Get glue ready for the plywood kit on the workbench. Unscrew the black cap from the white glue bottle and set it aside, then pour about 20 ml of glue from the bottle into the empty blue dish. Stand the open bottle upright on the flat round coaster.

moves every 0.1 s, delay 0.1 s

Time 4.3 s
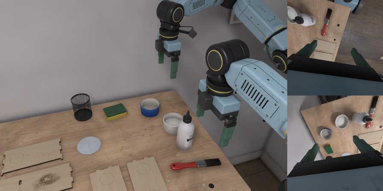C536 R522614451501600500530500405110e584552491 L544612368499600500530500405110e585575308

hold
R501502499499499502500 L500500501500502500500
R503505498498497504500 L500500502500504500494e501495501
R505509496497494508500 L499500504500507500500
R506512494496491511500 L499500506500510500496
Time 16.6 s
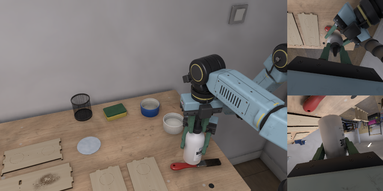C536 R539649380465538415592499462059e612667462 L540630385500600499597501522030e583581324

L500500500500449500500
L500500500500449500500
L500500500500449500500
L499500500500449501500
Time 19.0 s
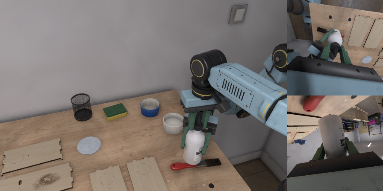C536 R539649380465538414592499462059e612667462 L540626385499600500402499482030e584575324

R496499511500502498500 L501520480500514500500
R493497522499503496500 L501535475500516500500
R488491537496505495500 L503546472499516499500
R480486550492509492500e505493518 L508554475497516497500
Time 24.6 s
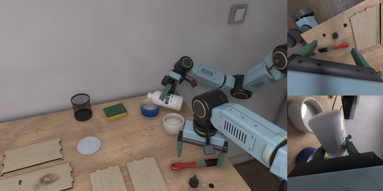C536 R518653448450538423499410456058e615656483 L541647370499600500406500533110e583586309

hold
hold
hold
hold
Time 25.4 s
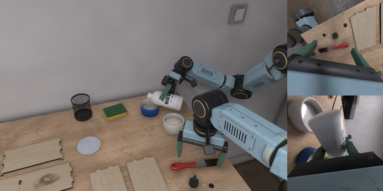C536 R518653448450538423499410456058e615656483 L541647370499600500406500533110e583586309

hold
hold
hold
hold
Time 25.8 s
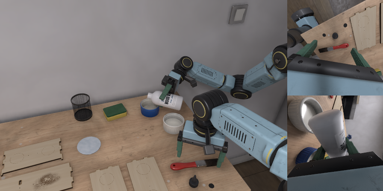C536 R518653448450538423499410456058e615656483 L541647370499600500406500533110e583586309

hold
hold
hold
hold
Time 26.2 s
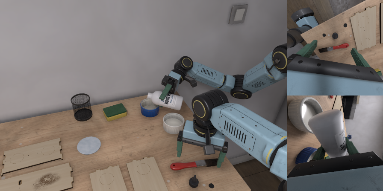C536 R518653448450538423499410456058e615656483 L541647370499600500406500533110e583586309

hold
hold
hold
hold
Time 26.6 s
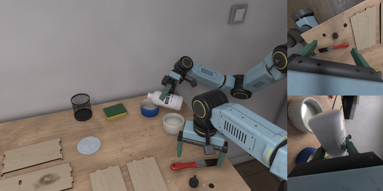C536 R518653448450538423499410456058e615656483 L541647370499600500406500533110e583586309

hold
hold
hold
hold
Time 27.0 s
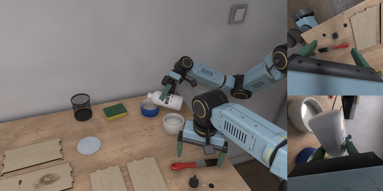C536 R518653448450538423499410456058e615656483 L541647370499600500406500533110e583586309

hold
hold
hold
hold
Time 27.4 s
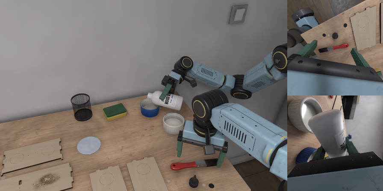C536 R518653448450538423499410456058e615656483 L541647370499600500406500533110e583586309

hold
hold
hold
hold
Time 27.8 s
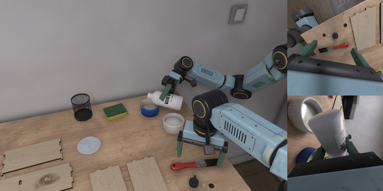C536 R518653448450538423499410456058e615656483 L541647370499600500406500533110e583586309

hold
hold
hold
hold
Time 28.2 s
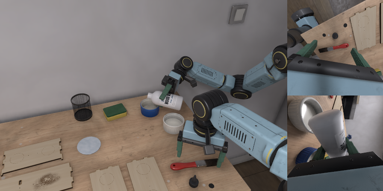C536 R518653448450538423499410456058e615656483 L541647370499600500406500533110e583586309

hold
hold
hold
hold
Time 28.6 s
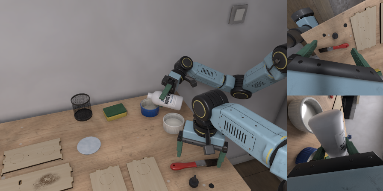C536 R518653448450538423499410456058e615656483 L541647370499600500406500533110e583586309

hold
hold
hold
hold
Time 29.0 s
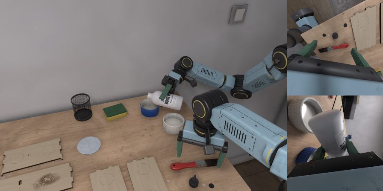C536 R518653448450538423499410456058e615656483 L541647370499600500406500533110e583586309

hold
hold
hold
hold
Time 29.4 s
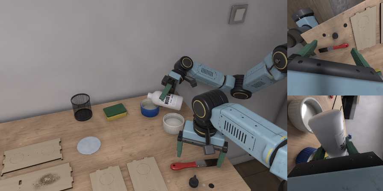C536 R518653448450538423499410456058e615656483 L541647370499600500406500533110e583586309

hold
hold
hold
hold
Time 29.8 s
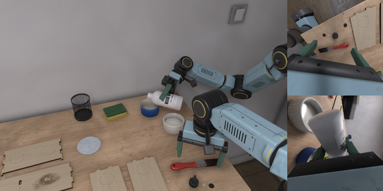C536 R518653448450538423499410456058e615656483 L541647370499600500406500533110e583586309

hold
hold
hold
hold
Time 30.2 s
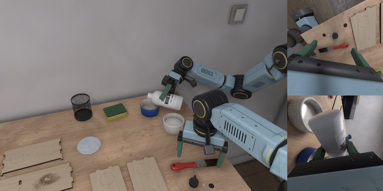C536 R518653448450538423499410456058e615656483 L541647370499600500406500533110e583586309

hold
hold
hold
hold
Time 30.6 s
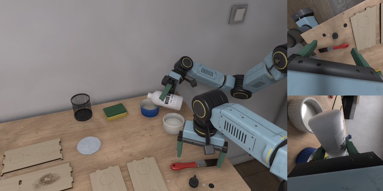C536 R518653448450538423499410456058e615656483 L541647370499600500406500533110e583586309

hold
hold
hold
hold
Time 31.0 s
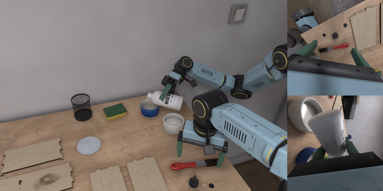C536 R518653448450538423499410456058e615656483 L541647370499600500406500533110e583586309

hold
hold
hold
hold
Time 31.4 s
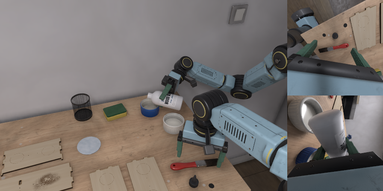C536 R518653448450538423499410456058e615656483 L541647370499600500406500533110e583586309

hold
hold
hold
hold
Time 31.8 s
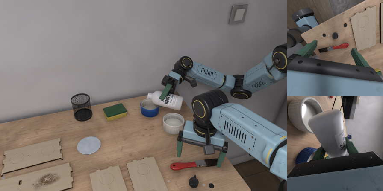C536 R518653448450538423499410456058e615656483 L541647370499600500406500533110e583586309

hold
hold
hold
hold
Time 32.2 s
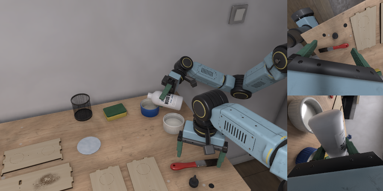C536 R518653448450538423499410456058e615656483 L541647370499600500406500533110e583586309

hold
R502501506499502499500
R503503513499504498500
R505505519498507497500
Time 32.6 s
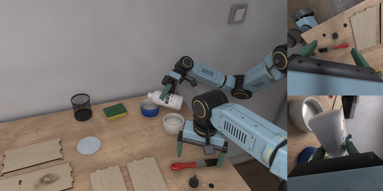C536 R518654450449538423498410457058e616656483 L541647370499600500406500533110e583586309

R506505521497509496500
R504503515496508495500
R501500505496505495500
hold
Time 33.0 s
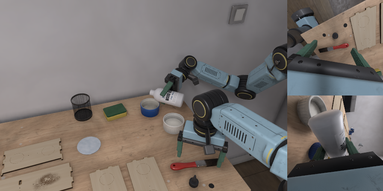C536 R520655457443538428488409462058e621657483 L541647370499600500406500533110e583586309

R500500500
hold
hold
hold
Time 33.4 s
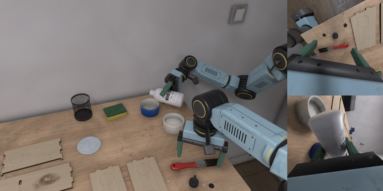C536 R520655457442538428486408463058e621657483 L541647370499600500406500533110e583586309

hold
R500499499498501498500
R499498499496502496500
R499497499496503495500
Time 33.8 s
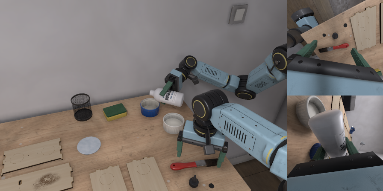C536 R520655457443538428484408464058e621657483 L541647370499600500406500533110e583586309

R499497499497502495500
R500498499498501497500
hold
hold
